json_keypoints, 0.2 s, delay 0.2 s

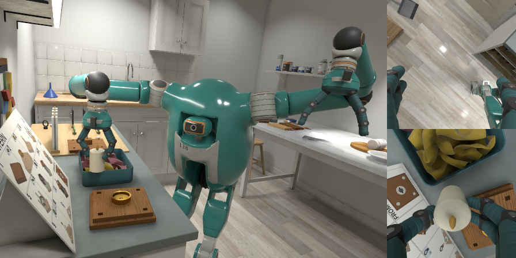R 454 -225 138, 0 0 -100, -44 90 0, 40, tips 0 -29 145, 12 28 146, -12 28 146. L 326 454 337, 30 0 -96, 0 -100 0, 126, tips 0 75 145, 12 -74 147, -12 -74 147. Base. Camera 1102 368 451, -90 -36 -23, -39 92 10
{"right": {"points": [454.5, -225.3, 258.2, 466.9, -252.1, 138.2, 441.0, -198.4, 138.3], "thumb": [0.0, -28.5, 145.1], "index": [11.5, 28.3, 146.3], "middle": [-11.5, 28.2, 146.3]}, "left": {"points": [290.7, 454.6, 452.1, 326.2, 381.1, 337.7, 326.3, 527.2, 337.2], "thumb": [0.0, 75.1, 145.4], "index": [11.5, -74.1, 146.5], "middle": [-11.5, -74.1, 146.5]}, "base": [0.0, 0.0, 0.000]}

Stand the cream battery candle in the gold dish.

{"right": {"points": [453.3, -226.7, 258.7, 462.7, -246.7, 138.6, 443.1, -206.2, 138.8], "thumb": [0.0, -12.8, 140.3], "index": [11.5, 16.2, 143.4], "middle": [-11.5, 16.0, 143.4]}, "left": {"points": [289.2, 453.0, 453.0, 324.9, 379.7, 338.6, 325.0, 525.8, 338.2]}, "base": [7.8, 9.0, 0.000]}
